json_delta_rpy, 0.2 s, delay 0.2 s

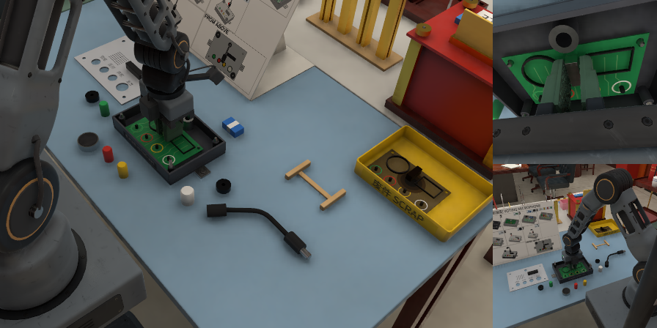R 406 164 30, 0 0 -100, 1 -100 0, 14. Base. Camera 10 -482 787, 45 48 -75, 76 -65 4

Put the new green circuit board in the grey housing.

{"arm": {"position": {"x": 0.0, "y": 0.0, "z": 1.5}, "grip": 0.30}}
